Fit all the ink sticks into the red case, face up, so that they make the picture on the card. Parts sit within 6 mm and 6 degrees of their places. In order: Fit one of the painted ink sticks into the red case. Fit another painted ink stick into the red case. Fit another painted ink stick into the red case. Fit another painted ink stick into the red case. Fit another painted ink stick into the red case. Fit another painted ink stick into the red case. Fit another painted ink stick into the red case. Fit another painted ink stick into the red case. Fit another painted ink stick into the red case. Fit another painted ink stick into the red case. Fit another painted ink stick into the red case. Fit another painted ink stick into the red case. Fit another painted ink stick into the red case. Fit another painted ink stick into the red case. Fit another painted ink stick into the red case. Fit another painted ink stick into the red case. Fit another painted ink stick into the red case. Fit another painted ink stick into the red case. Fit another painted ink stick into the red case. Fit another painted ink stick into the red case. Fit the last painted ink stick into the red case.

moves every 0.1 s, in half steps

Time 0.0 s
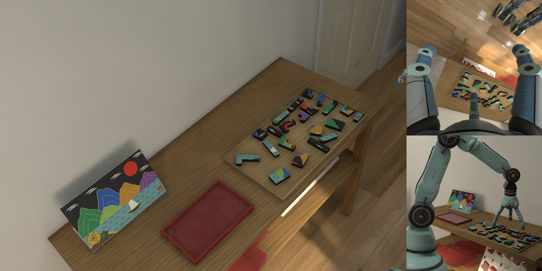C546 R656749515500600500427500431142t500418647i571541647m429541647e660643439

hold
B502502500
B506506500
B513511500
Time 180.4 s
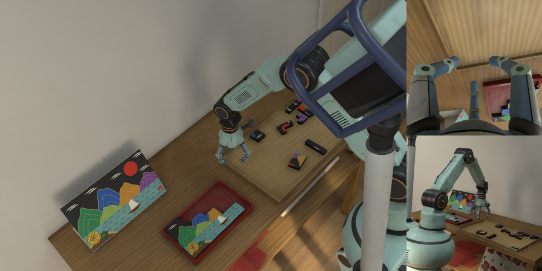C546 R489792492499600499502499400062t500461646i534519647m466519647e543670458

R585496587500534497500
R581498580502532499500
R572502572502524499500
R562506561500516500500
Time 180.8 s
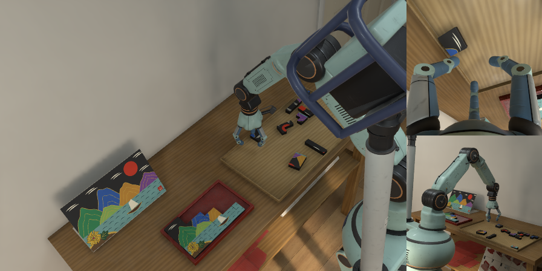C546 R509792513500600500476500403063t500461646i534520647m466519647e551669466

R546514548500510500500
R532520536
R519520521
R511514509
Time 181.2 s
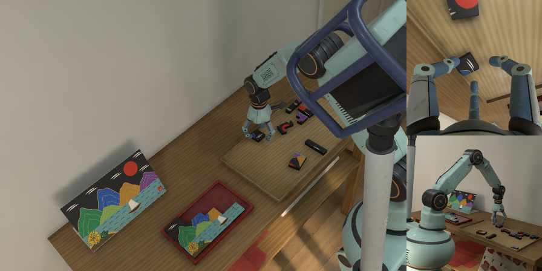C546 R516795521499600499472499404063t500461646i534520647m466519647e554672471

R504508502
hold
R500500500
hold
R500500500
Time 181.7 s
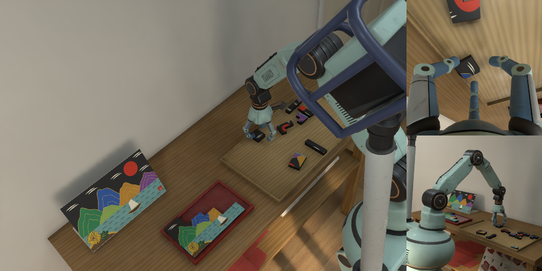C546 R517796521500600500472500404063t500461646i534520647m466519647e554672472

R500510500
R499518498
R499522498500502500500
R500520500
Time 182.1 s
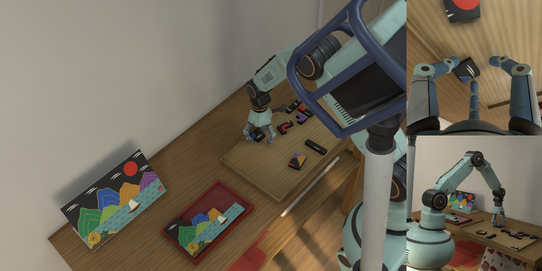C546 R517800521500600500471500404063t500461646i534520647m466519647e553674473

R500512500
R500506500
hold
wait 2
Rt500511500i489494500m511494500
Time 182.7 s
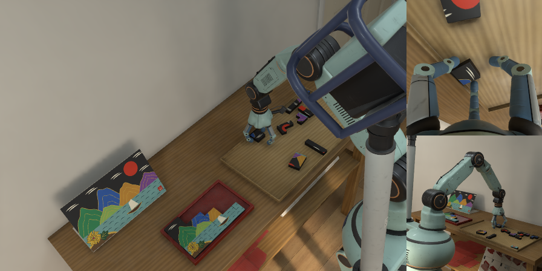C546 R517801521500600500471500404063t500461646i534520647m466519647e552675473

R500500500500498500500t500512500
Rt500511500i490494500m506496500
R498498501t500502499i497498498m504497498
Rm504495497
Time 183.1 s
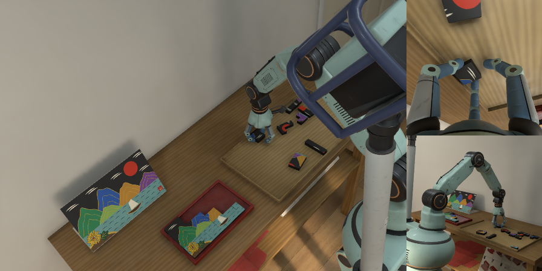C546 R517801521500600500472500404045t500469647i524514647m472518648e552675473

hold
Rm503496499
Rt500503499m501497499
R500498500500502500500
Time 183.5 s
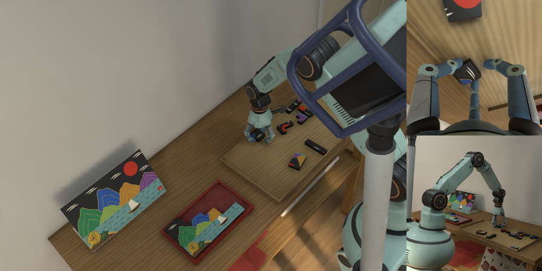C546 R517801521500600500472500404046t500467646i524514645m474516646e552675473

R500486500
R498472497
R485452481500510500500
R468442464500524500500
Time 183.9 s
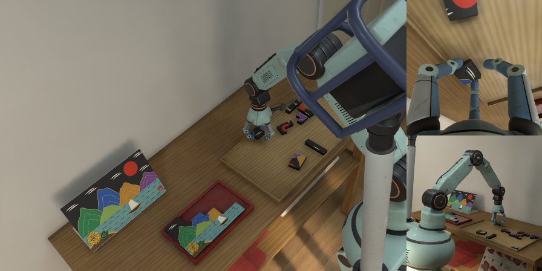C546 R515795520500600500468500405046t500467646i525514645m473516646e553671470

R455458453499544498500
R447482449499562498500
R443496447500572500500m502496499
R448500446500574500500
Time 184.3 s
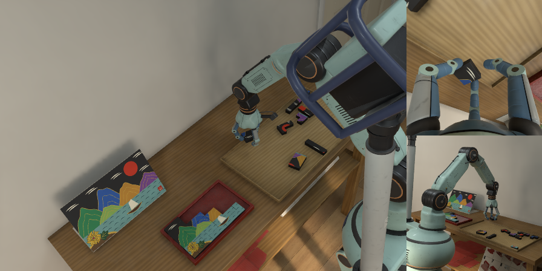C546 R506789510500600500437500422046t500467646i525514645m473516646e550668463

R449500445500574500500
R449498445500572500500
R448500443498572501500
R448500443498574501500
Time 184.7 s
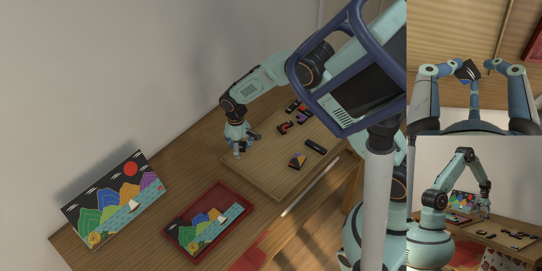C546 R493789496500600500404500474046t500467646i525514645m473516646e545668458

R448500443500574500500
R448500443500572500500
R448500443500572503500
R448500443500574503500
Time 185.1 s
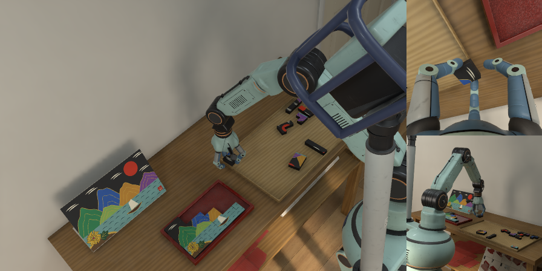C546 R482789484500600500404500528046t500467646i525514645m473516646e539669452

R449500445500574500500
R451502447500574500500
R451502447498572501500
R451500444498572501500
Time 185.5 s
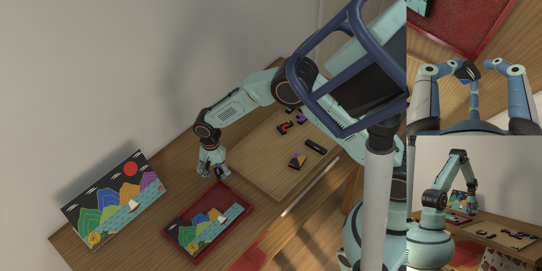C546 R471790472500600500434500575046t500467646i525514645m473516646e533672446

R451498444500574500500
R451500444500574500500
R449498445501572502500
R448498443500572503500
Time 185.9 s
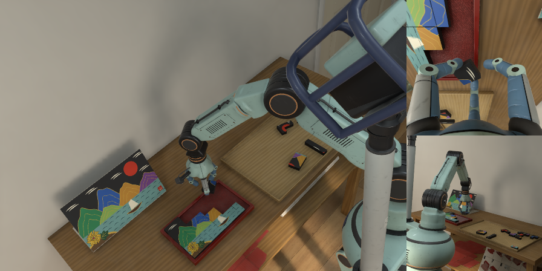C546 R460789459500600501484499599046t500467646i525514645m473516646e528676440

R447500442498568501500
R445504443500558500500
R453512450500536500500
R464520462498518501500
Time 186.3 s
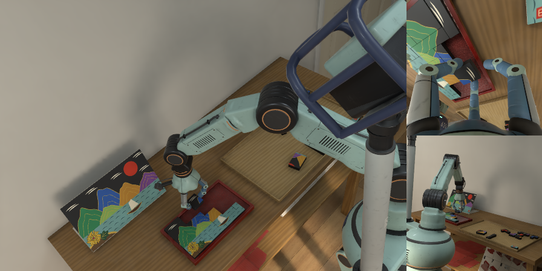C546 R450790448501600500523499597046t500467646i525514645m473516646e521682434

R478520476
R490516490
R497510495501500502500
R499502498
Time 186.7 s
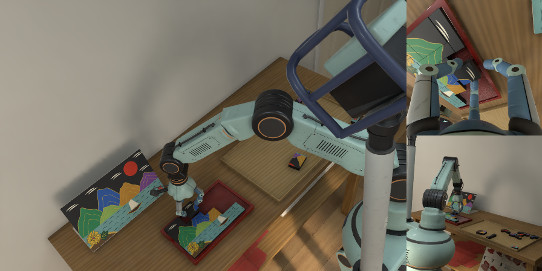C546 R446794444500600500528500596046t500467646i525514645m473516646e519685433

hold
hold
R500504503
R500508503
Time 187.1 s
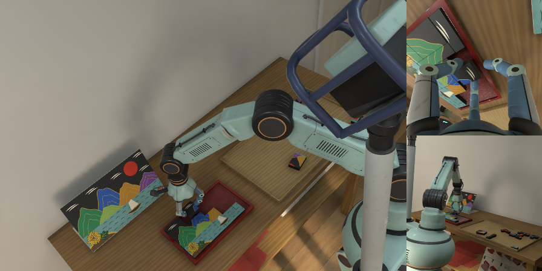C546 R446794444500600500528500596046t500467646i525514645m473516646e519686433

R501510502
R501510502
R500510500
R500510500
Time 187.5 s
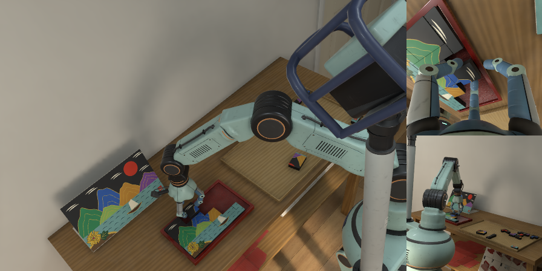C546 R446796444500600500528500596046t500467646i525514645m473516646e518687433

hold
R502502499
R503506498
R502514499
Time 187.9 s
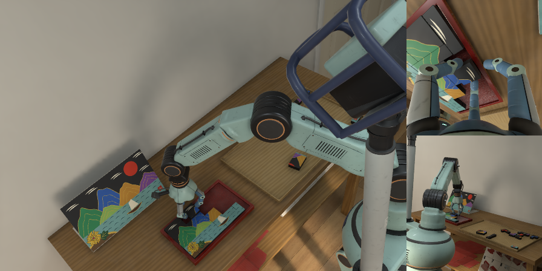C546 R446798444500600500528500596046t500467646i525514645m473516646e518687433

R500512500
hold
R500500500
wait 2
Rt500502500m501498500
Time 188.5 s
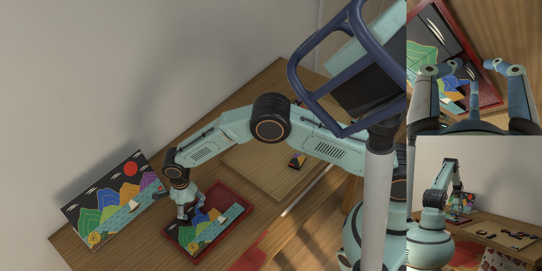C546 R446799444500600500528500596046t500467646i525514645m473516646e518688433

Rt500501500m501500500
Rt500498500i502501500m498501500
R500498500498500501500t500495500i504502500m496502500
R501494502497500510500i504503500
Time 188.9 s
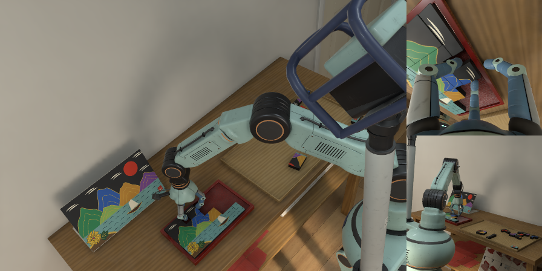C546 R446799444499600500528500596050t500465647i526515645m471517646e518688433

R504490502497500519500t500497500i504503500m496502500
R506490501494500523500i504502501
R506490501494500523500i504502501
R502492503496500515500
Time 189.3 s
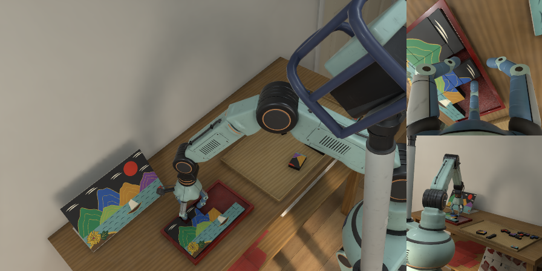C546 R446797444484599496527508596058t500462647i531518646m468519647e523680435

R500496503i502501501
R492500496
R488500489
R484500484
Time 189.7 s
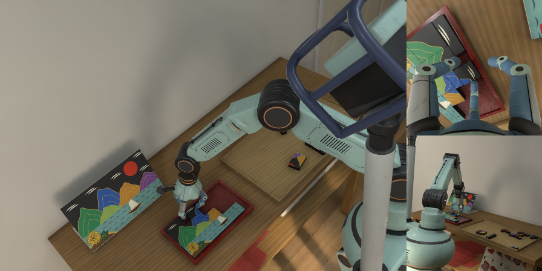C546 R445797443482598495527509596060t500462647i533519647m467519647e523680435

R484500484
R485500486
R488502486
R490502490
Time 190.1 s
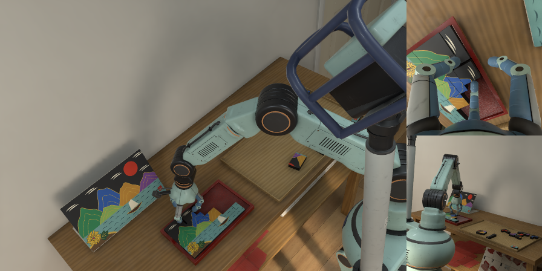C546 R442797440482598496527509596060t500462647i533519647m467519647e521682433

R493500493
R499496498
R501494502m500499500
R502490503
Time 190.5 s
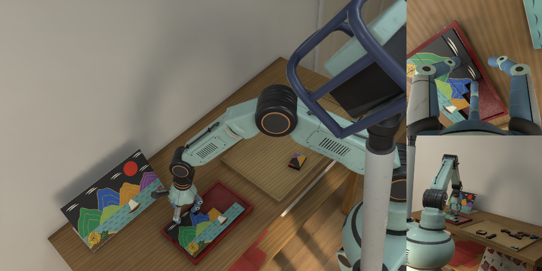C546 R441796439482598496527509596060t500462647i533519647m467520647e521682433

R502488503
R501490502
hold
R500500500
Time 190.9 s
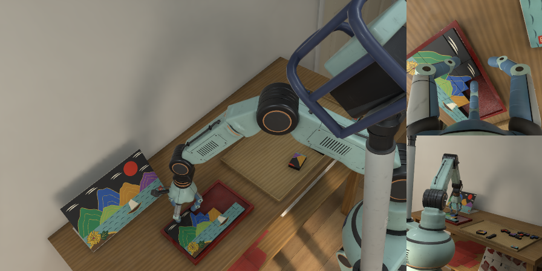C546 R442794440482598495527509596060t500462647i533519647m467519647e522680433

hold
R501498502t500506500i495497500m505497500
R505490507t500512500i489494500m510494500
R513482515t500512500m510494500
R535484536500498500500t500503499i496498499m504498499
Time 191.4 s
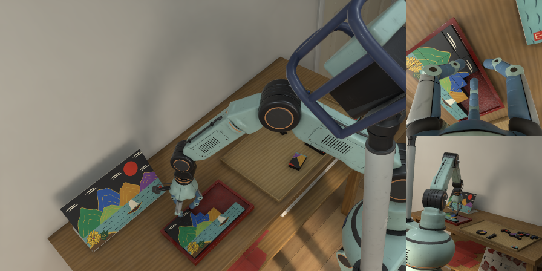C546 R444792442481598495526509596039t500473647i524514647m475514647e523679434

R560490558502494499500t500503499i495497498m505497498
R577496578504482499500i498498499m502499499
R586500591506470498500t500505499i495497499m504498499
R588500595507464495500t500503500
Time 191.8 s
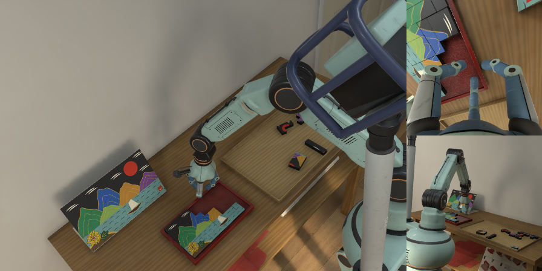C546 R461791460483598496510506599033t500476645i520512645m478512645e532671442

R588500595508460494500
R589500596509456496500t500499501i502501501m499500501
R590498598508456497500t500498501
R590498598508456497500
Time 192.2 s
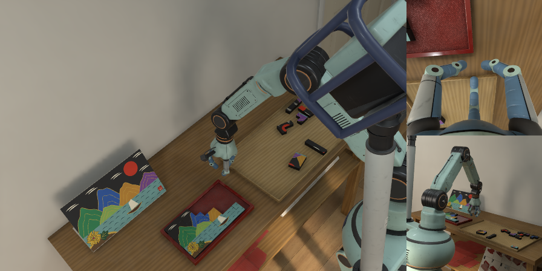C546 R481791481486599496478501598033t500475646i521512646m478512646e541667451

R589498596507456495500
R592498597508456494500
R592496597507456495500
R589498596507456495500
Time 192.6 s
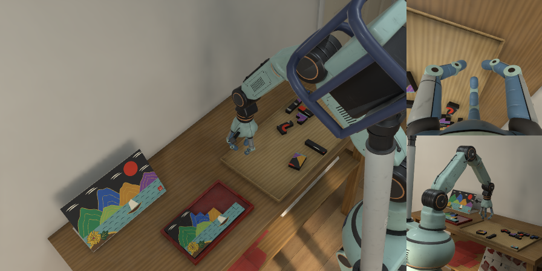C546 R500790503489599497447497585034t500475646i521512646m478512646e550666461

R586500596507456495500
R584502595507456495500
R584504595507456495500
R587504593505456494500
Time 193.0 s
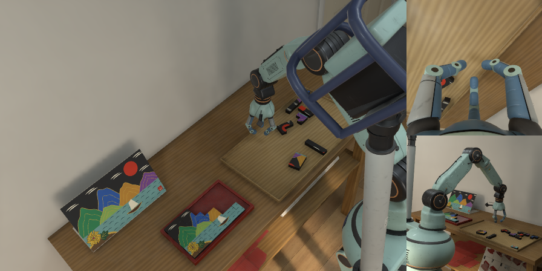C546 R519791524492600498422495563034t500475646i521512646m478512646e557668470

R589500592505454494500
R590498593505454497500
R589498596504456495500
R592500597504456495500
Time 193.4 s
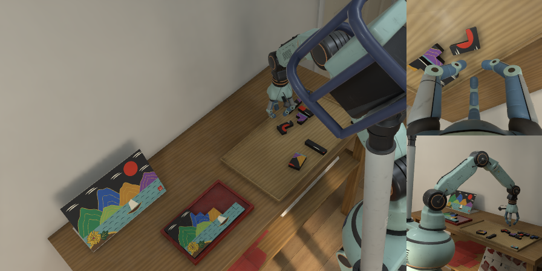C546 R539790545496600498406497533034t500475646i521512646m478512646e566674480

R590498593504456495500
R589498592504458495500
R583500588504462495500
R573504581502472496500
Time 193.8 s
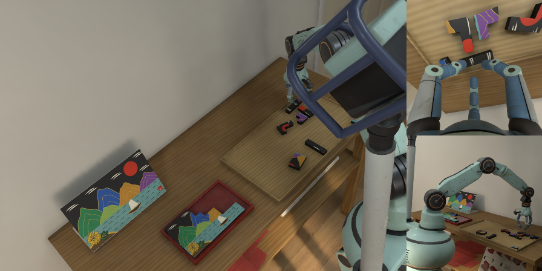C546 R558790564499600499400499504034t500475646i521512646m478512646e574682490

R563508569502482499500
R549516553502490499500
R536524538
R522524524
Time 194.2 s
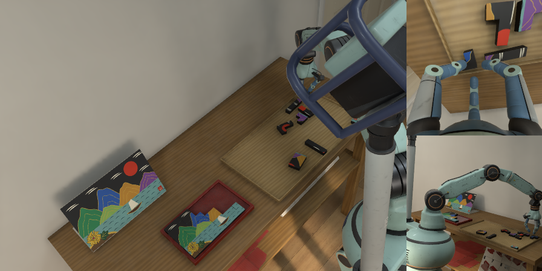C546 R567793574500600499400500497034t500475646i521512646m478512646e580693498

R511518512
hold
hold
hold
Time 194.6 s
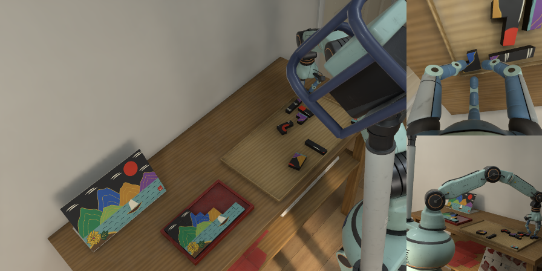C546 R569795576500600500400500497034t500475646i521512646m478512646e580695499

R498510501
R500518503
R501516502
R500510500
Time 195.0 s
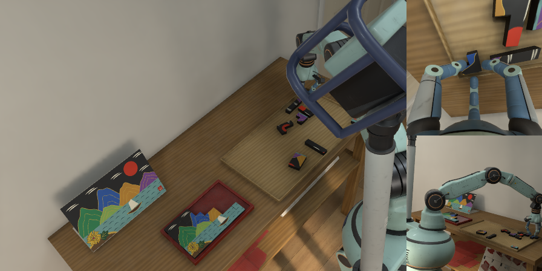C546 R569798576500600500400500497034t500475646i521512646m478512646e580697499

R502508496
R505504494
R507500493
R508500494
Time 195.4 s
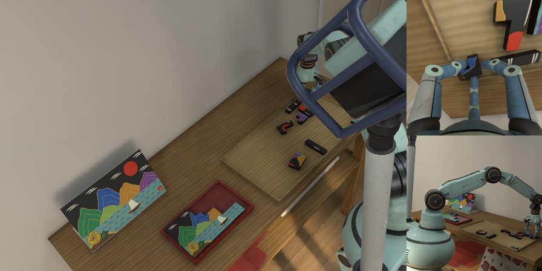C546 R570799575500600500400500497034t500475646i521512646m478512646e581696499

R505508497
R502514499
R500512500
hold
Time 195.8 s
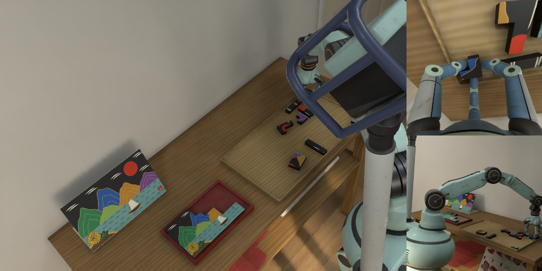C546 R570801575500600500400500497034t500475646i521512646m478512646e581697499

hold
Rt500505500i497498500m503499500
hold
Rt500505500i496498500
Rt500505500i496498500m503498500
Rt500503500i500501500m503498500
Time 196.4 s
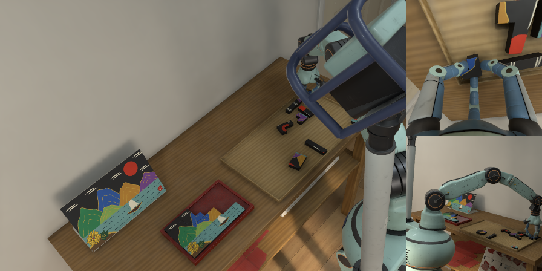C546 R570801575500600500400500497027t500480647i519511647m480511647e581697499

Rt500503499i497498499m503498499
Ri496498498m504498498
Ri496497498
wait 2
R498488501
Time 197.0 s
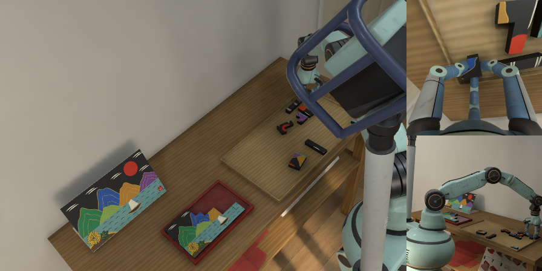C546 R570801575500600500400500497026t500480647i518510646m481511646e581697499

R497472500
R485452486500502500500
R470444467500504500500
R445456439500512500500
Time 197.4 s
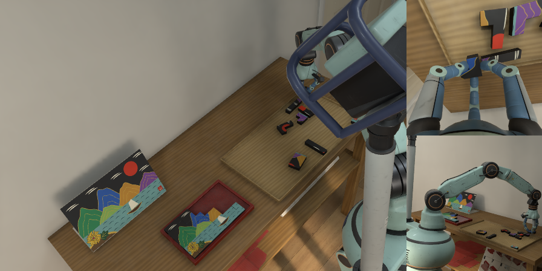C546 R565791570500600500400500500026t500480647i518510646m481511646e579689495

R423480415500522500500
R415496406500532500500
R414502404497536500500
R413502407497536500500
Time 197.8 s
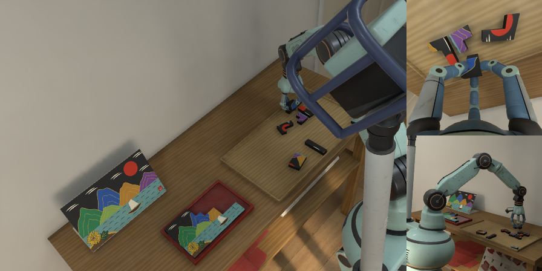C546 R547790549500600500403500524026t500480647i518510646m481511646e570676484

R413502407498538501500
R415502406498538501500
R418500406498538501500
R416498408500538500500
